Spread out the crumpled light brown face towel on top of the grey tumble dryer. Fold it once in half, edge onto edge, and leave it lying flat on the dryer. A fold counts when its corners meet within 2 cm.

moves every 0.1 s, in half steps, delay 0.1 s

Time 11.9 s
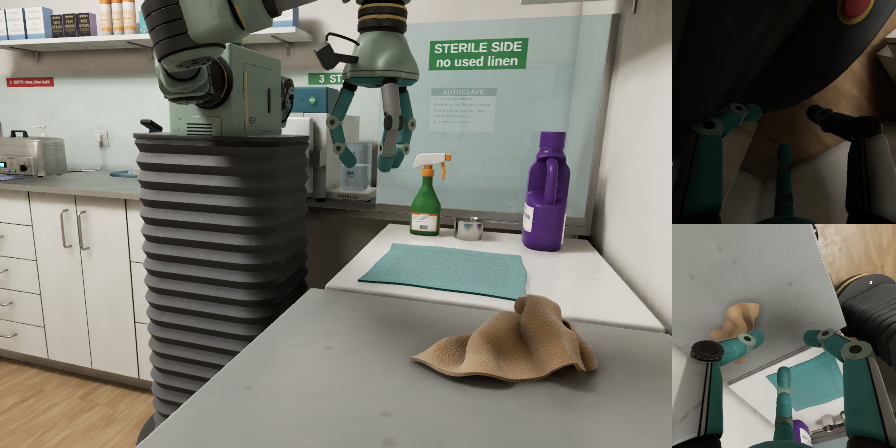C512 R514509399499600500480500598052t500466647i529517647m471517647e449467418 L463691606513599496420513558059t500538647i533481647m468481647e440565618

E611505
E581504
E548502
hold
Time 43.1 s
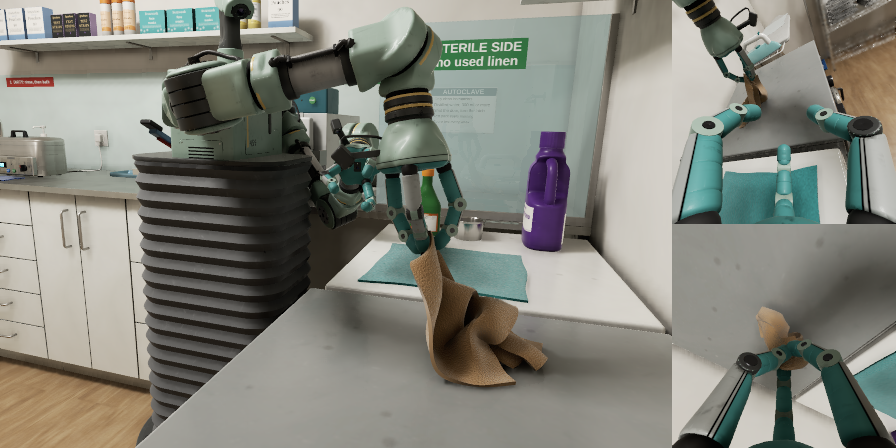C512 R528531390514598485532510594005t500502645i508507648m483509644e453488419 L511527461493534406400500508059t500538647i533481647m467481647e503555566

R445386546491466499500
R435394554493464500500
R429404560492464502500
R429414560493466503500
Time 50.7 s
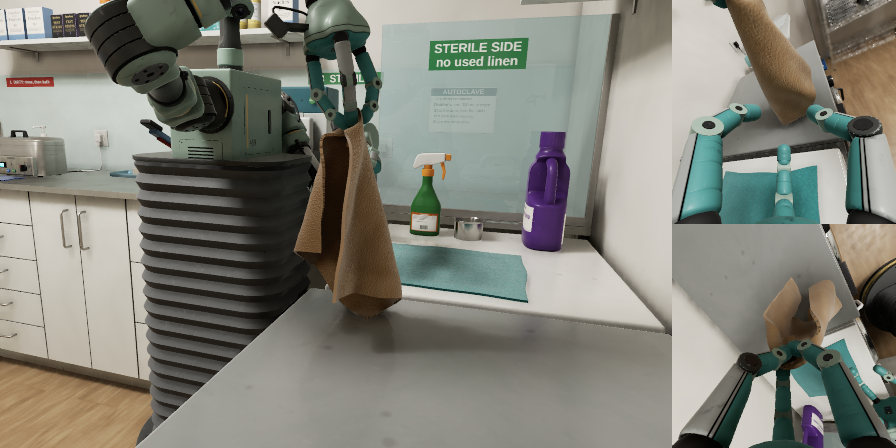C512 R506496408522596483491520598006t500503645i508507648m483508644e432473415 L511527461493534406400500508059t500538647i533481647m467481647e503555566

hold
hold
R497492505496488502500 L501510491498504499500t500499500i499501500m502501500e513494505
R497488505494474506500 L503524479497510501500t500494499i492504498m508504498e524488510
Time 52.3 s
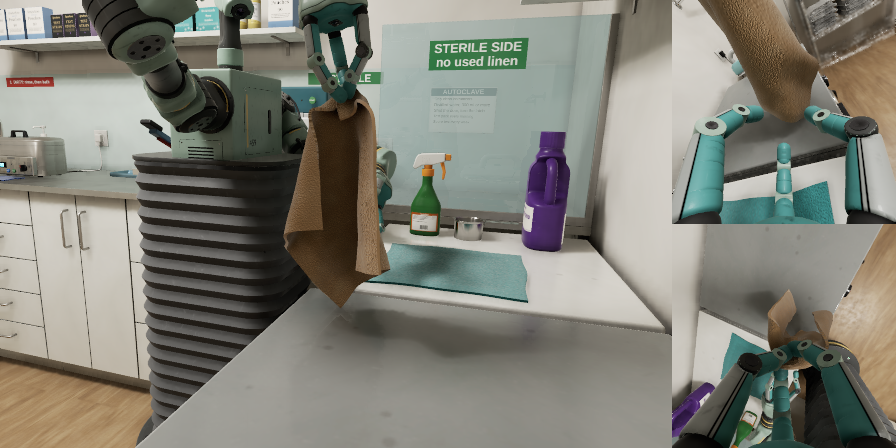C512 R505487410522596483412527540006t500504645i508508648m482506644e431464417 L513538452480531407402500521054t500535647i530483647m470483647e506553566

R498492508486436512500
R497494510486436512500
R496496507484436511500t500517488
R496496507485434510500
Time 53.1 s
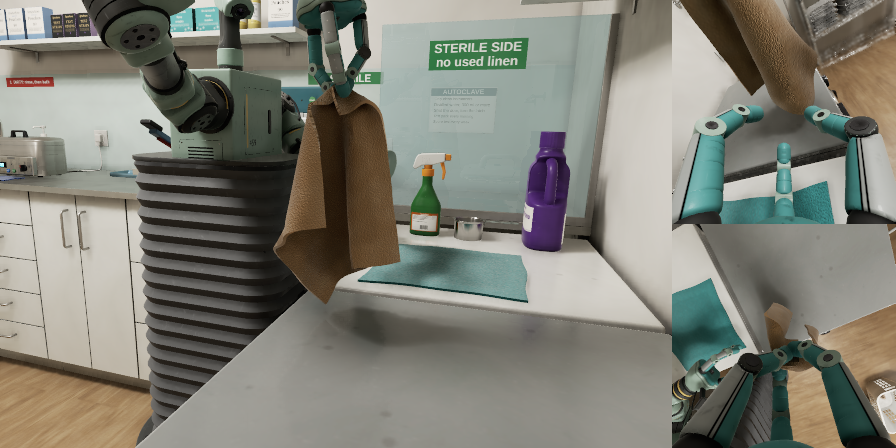C512 R504486411522596483408514463007t500504644i507508648m482503644e429461418 L513538452480531407402500521054t500535647i530483647m470483647e506553566

R496504507484436511500
R496508507487436511500
R496510507487436511500
R496514507486436512500
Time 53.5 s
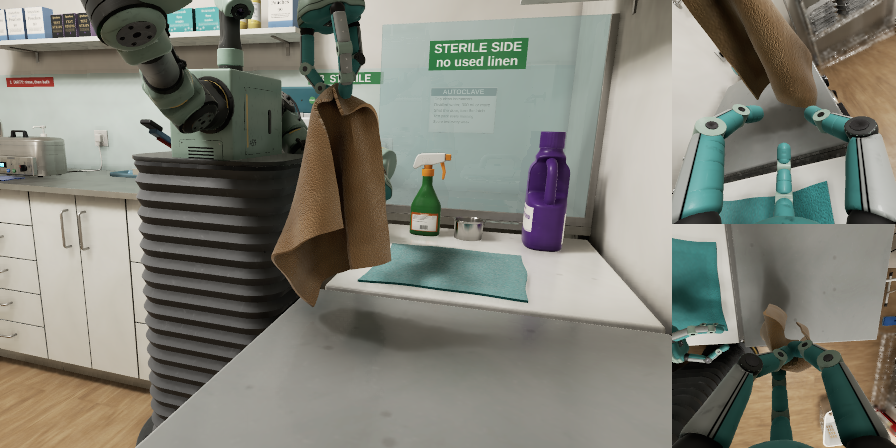C512 R504487412521596483428504431007t500505644i507509648m482503644e428460418 L513538452480531407402500521054t500535647i530483647m470483647e506553566

R496516507484434511500
R496516507484434511500
R495516509487434511500
R495516509487436511500
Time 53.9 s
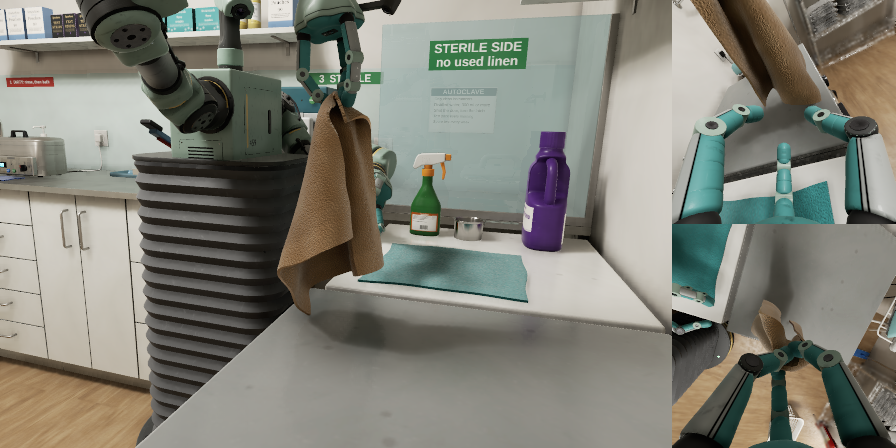C512 R503490413521596483459492409007t500505644i507509648m482502644e426461418 L513538452480531407402500521054t500535647i530483647m470483647e506553566

R496516507487438511500
R496516507487440511500
R497512505488448509500
R496508507490460508500
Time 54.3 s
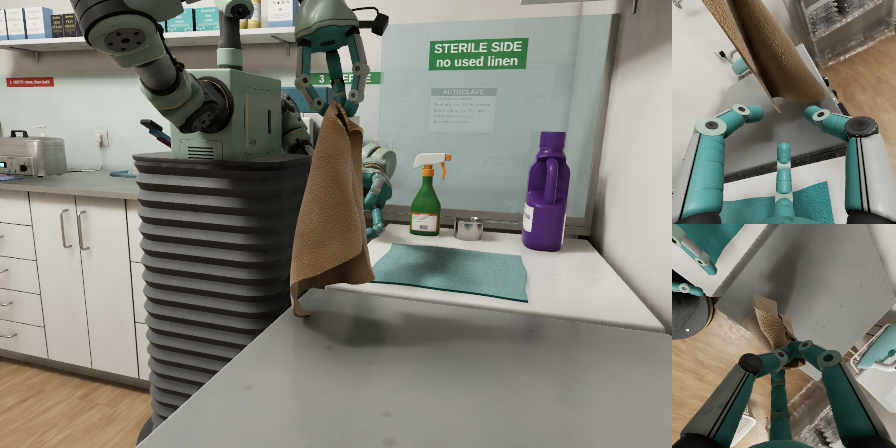C512 R503493413522596483496483401007t500505644i507509648m482501643e425462417 L513538452480531407402500521054t500535647i530483647m470483647e506553566

R497504505493476503500
hold
hold
hold
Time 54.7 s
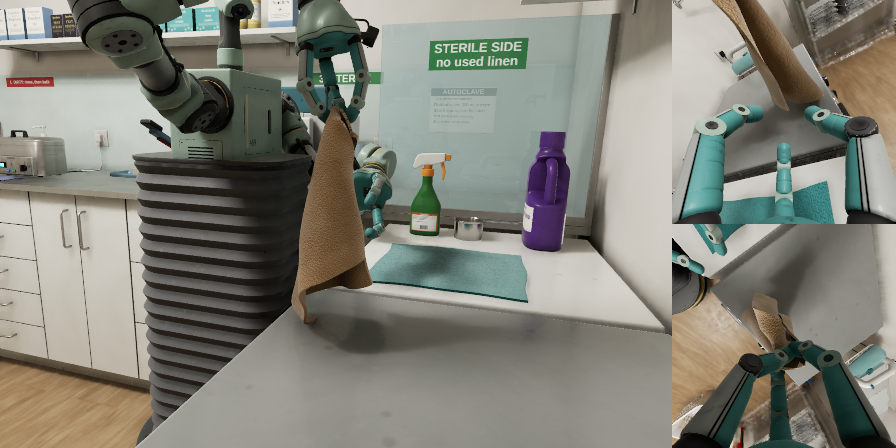C512 R503495414522596483515479403008t500505644i507509648m482501643e424463417 L513538452480531407402500521054t500535647i530483647m470483647e506553566

hold
hold
hold
R498496503499500502500
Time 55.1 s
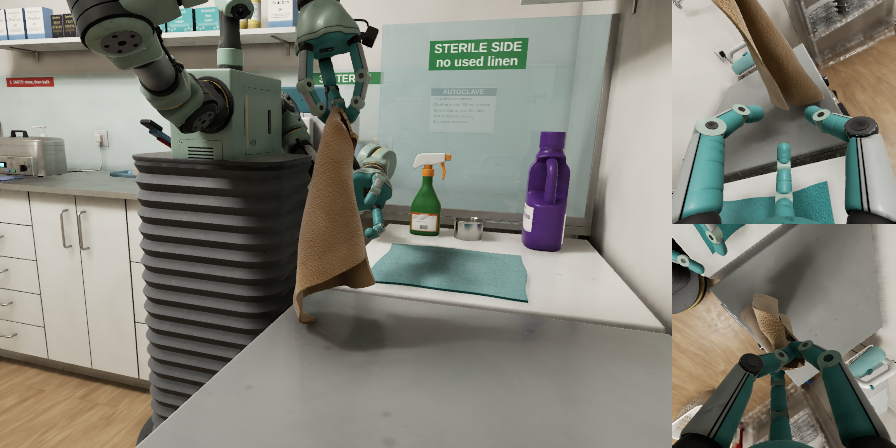C512 R503495414522596483515479403008t500505644i507509648m482501643e424463417 L513538452480531407402500521054t500535647i530483647m470483647e506553566

hold
hold
hold
hold
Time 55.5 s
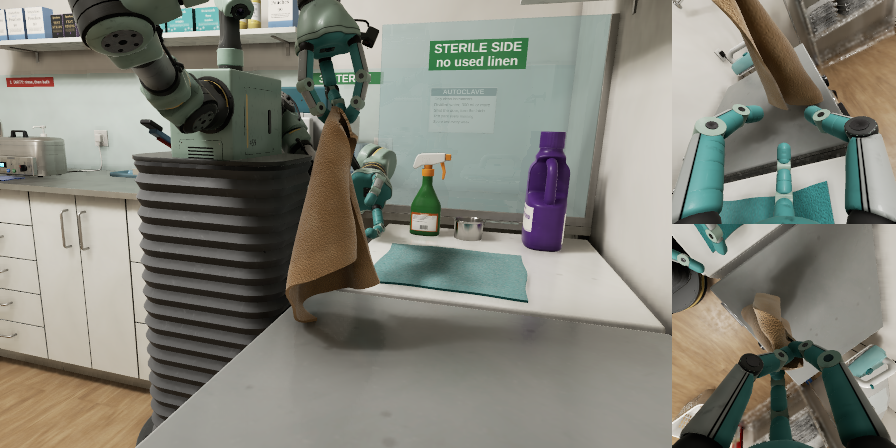C512 R503495414521596483515479403008t500505644i507509648m482501643e425462417 L513538452480531407402500521054t500535647i530483647m470483647e506553566

hold
hold
hold
hold
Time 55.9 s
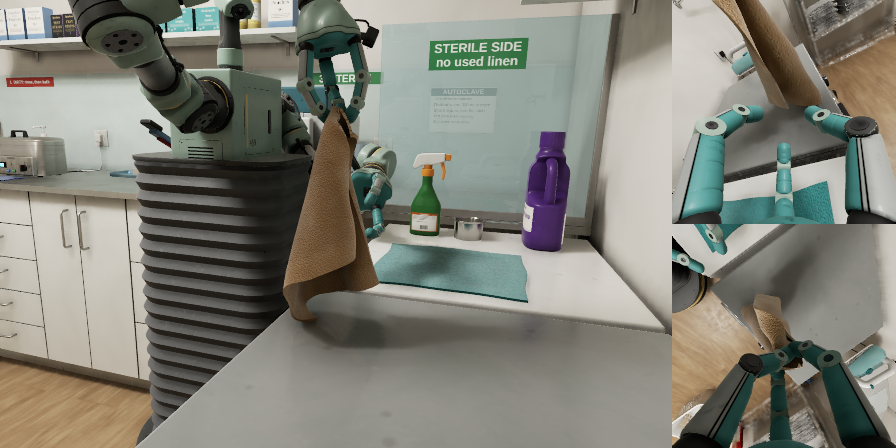C512 R503495414521596483515479403008t500505644i507509648m482501643e425462417 L513538452480531407402500521054t500535647i530483647m470483647e506553566

hold
hold
hold
hold
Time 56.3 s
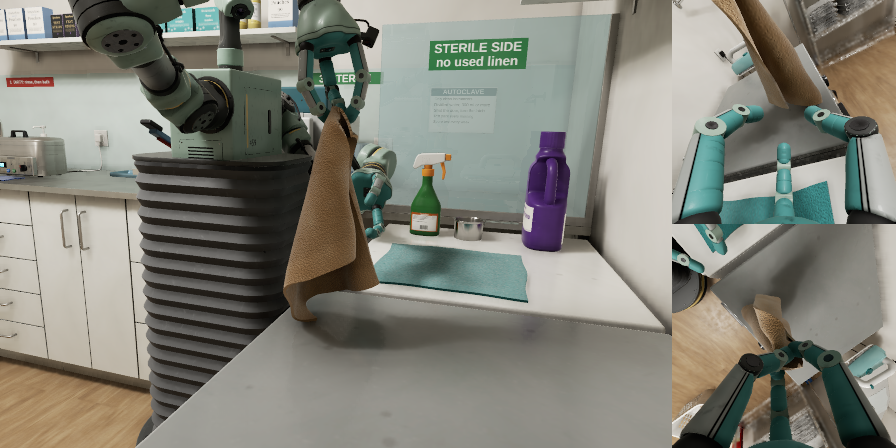C512 R503495414521596483515479403008t500505644i507509648m482501643e425462417 L513538452480531407402500521054t500535647i530483647m470483647e506553566

hold
hold
hold
hold
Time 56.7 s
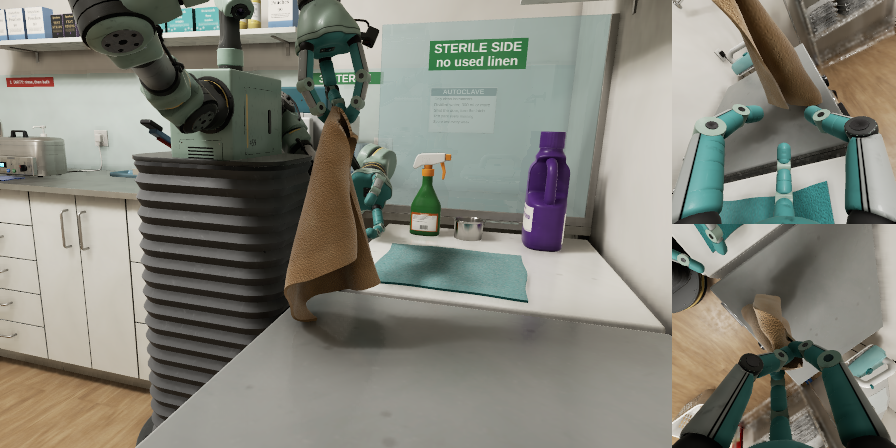C512 R503495414521596483515479403008t500505644i507509648m482501643e425462417 L513538452480531407402500521054t500535647i530483647m470483647e506553566

hold
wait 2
Le525484508
Le549472520
Le565460527
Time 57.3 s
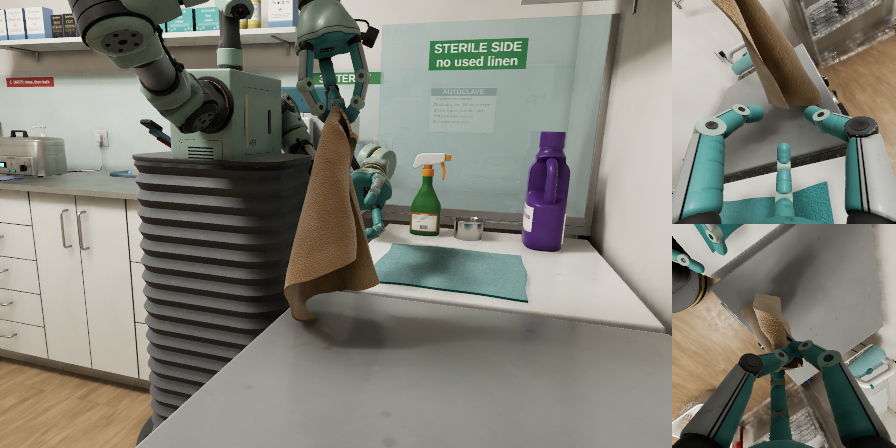C512 R503495414521596483515479403008t500505644i507509648m482501643e425462417 L513538452480531407402500521054t500535647i530483647m470483647e507553567

L498498503500502500500e565454527
L498496503e563448523
R500494504501502498500 L501498503500498500500t500498499i498501499m502501499e552454519
R503490514504512498500 L505502499497490501500t500493498i491505497m508505498e522482511
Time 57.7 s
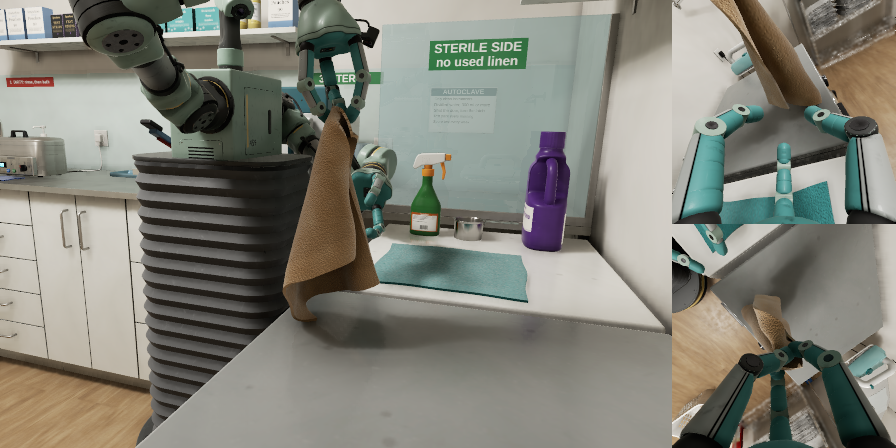C512 R503495414521596483515479403008t500505644i507509648m482501643e425462417 L513538452480531407402500521053t500535647i530483647m470483647e518546572

R509484524505524496500 L511510493495478501500t500499500i498501500m501501500
R515480534509538493500 L516516489490468501500t500493499i491505498m508505498
R519482542510546492500 L520518486490464501500t500501501i502499501m498499501
R520488545511550490500 L519516488491466499500
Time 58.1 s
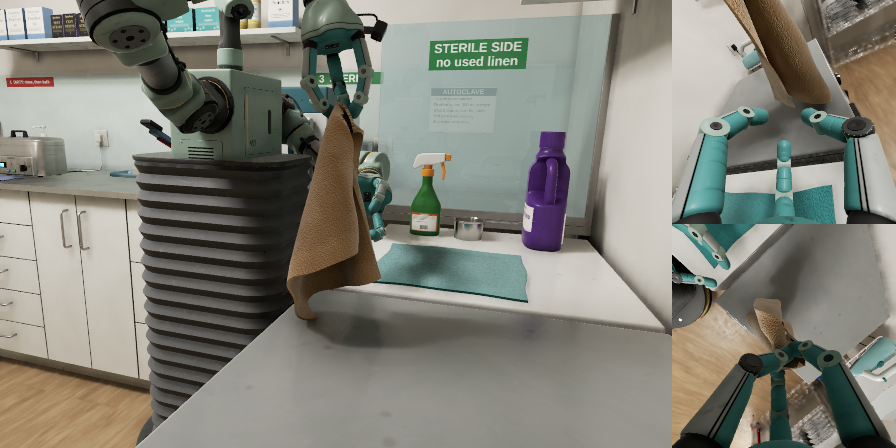C512 R505493418521596483500482402007t500505644i507509648m482501643e427461418 L515540450492528404400500508039t500529646i523487645m476486645e518546573

R518496543510548492500 L514510492494474499500
R514500536509540493500 L508504498496484500500
R510502527506528494500 Lt500501500
R506500517505516496500
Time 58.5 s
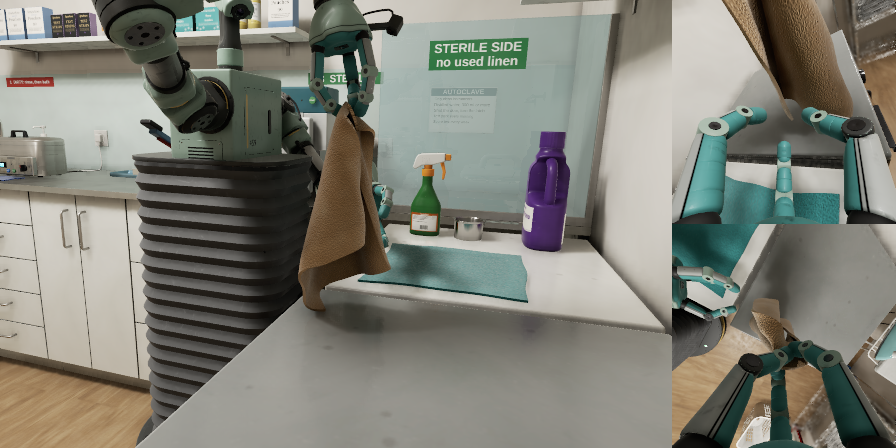C512 R508493424521596483473489404007t500505644i507509648m482501643e431460419 L518542448506524403400500494046t500531647i527485646m473484646e508554570

hold
hold
hold
hold
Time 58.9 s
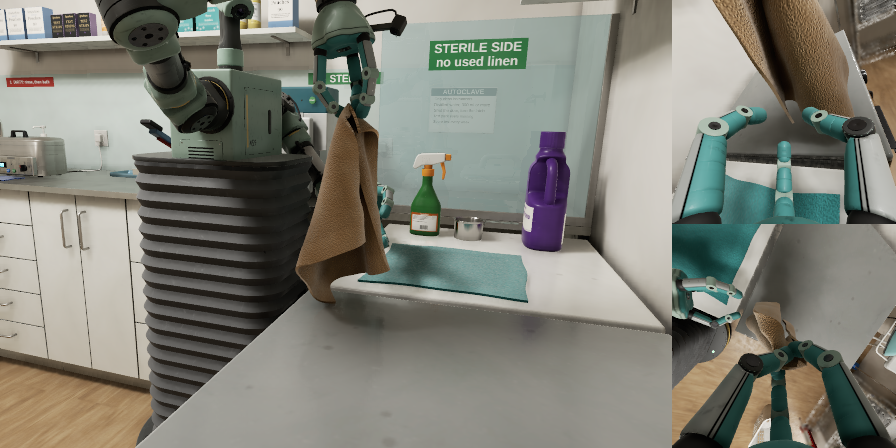C512 R509493425522596483468491406007t500505644i507509648m482502643e432460419 L518542448506524403400500494047t500532647i527484646m473484646e507555570

hold
L499498502
hold
hold
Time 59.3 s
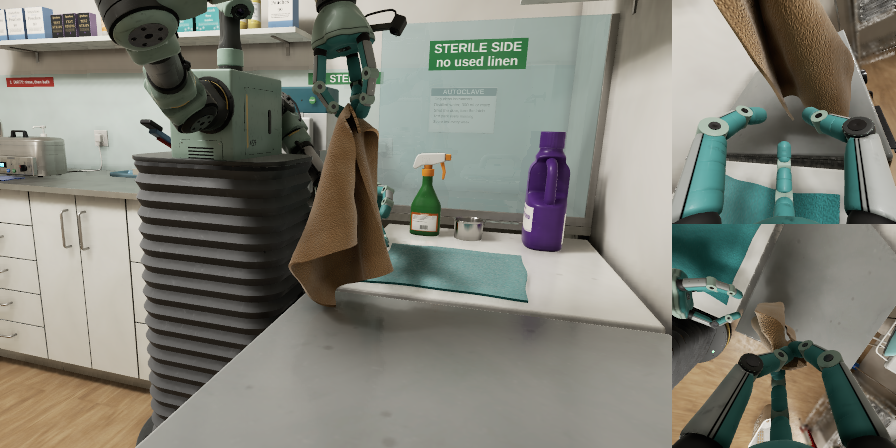C512 R509493425522596483468491406007t500505644i507509648m482502643e432460419 L519542448506524403400500494047t500532647i527484646m473484646e507555570

hold
hold
hold
hold
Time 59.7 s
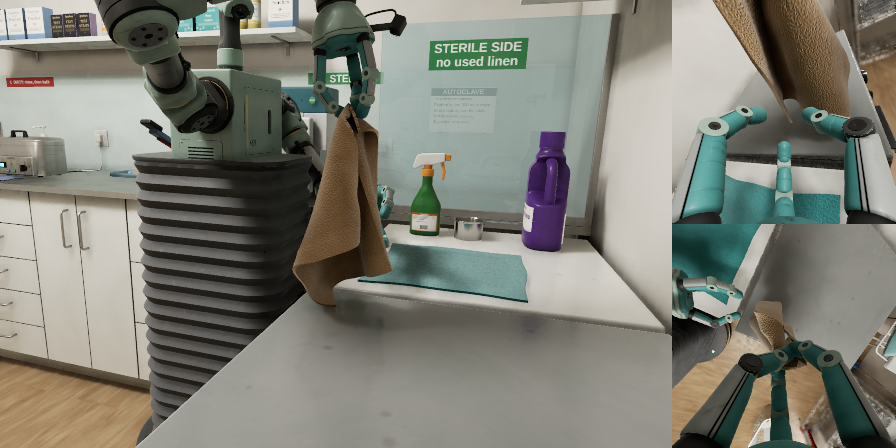C512 R509493425522596483468491406007t500505644i507509648m482502643e432460419 L519542448506524403400500494047t500532647i527484646m473484646e507555570

hold
hold
hold
hold
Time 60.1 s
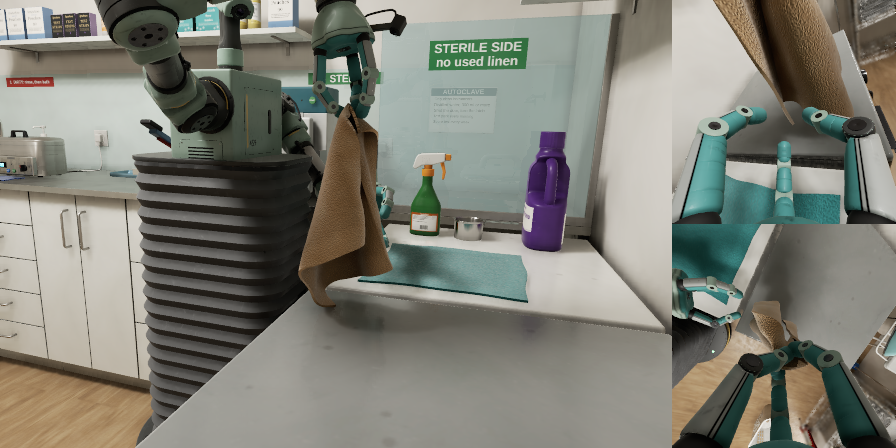C512 R509493425522596483468491406007t500505644i507509648m482501643e432460419 L519542448506524403400500494047t500532647i527484646m473484646e507555570

hold
hold
hold
hold
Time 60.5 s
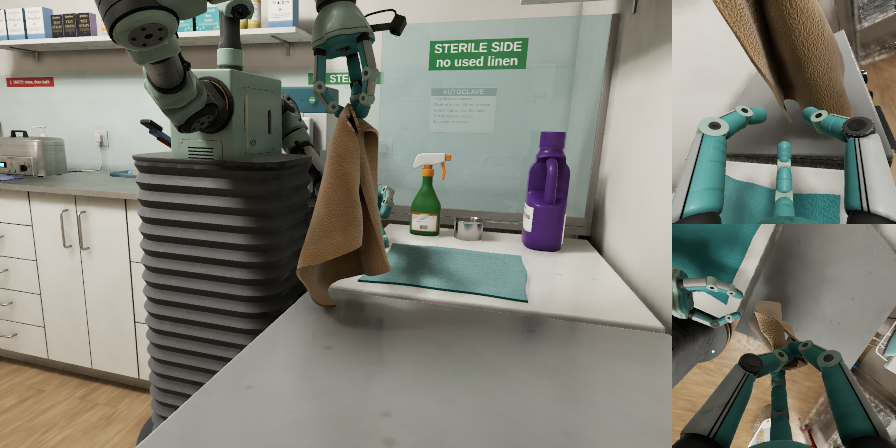C512 R509493425522596483468491406007t500505644i507509648m482502643e432460419 L519542448506524403400500494047t500532647i527484646m473484646e507555570

hold
hold
hold
hold
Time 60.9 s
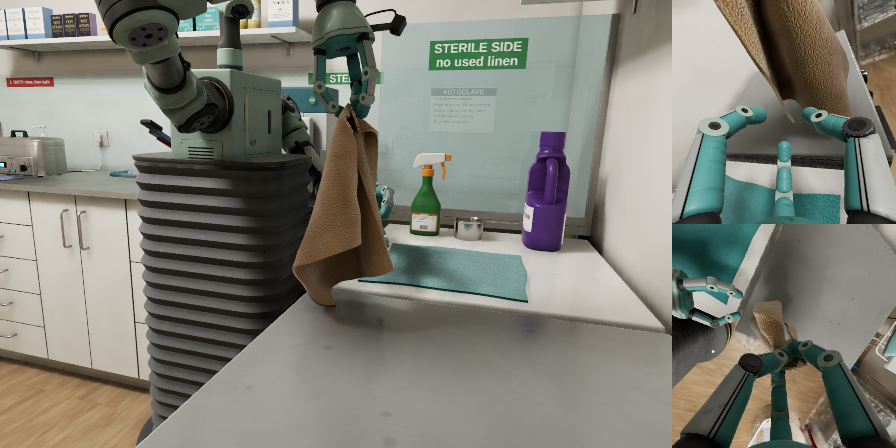C512 R509493425522596483468491406007t500505644i507509648m482502643e432460419 L519542448506524403400500494047t500532647i527484646m473484646e507555570

hold
hold
hold
hold
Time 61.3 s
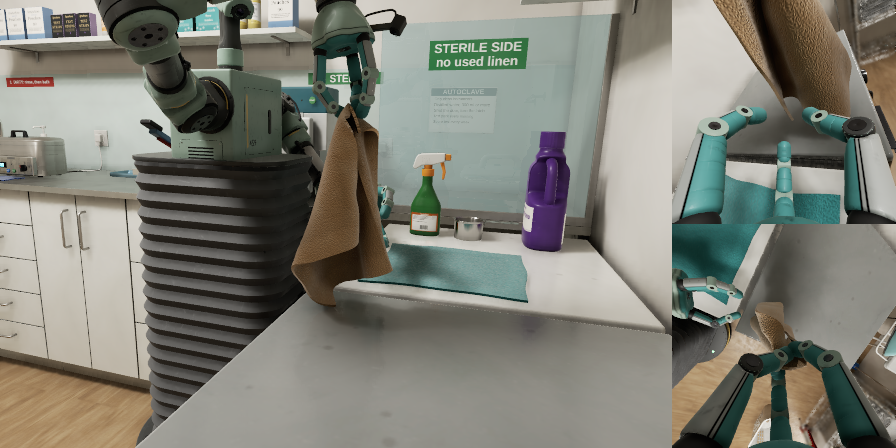C512 R509493425522596483468491406007t500505644i507509648m482502643e432460419 L519542448506524403400500494047t500532647i527484646m473484646e507555570

hold
hold
hold
hold
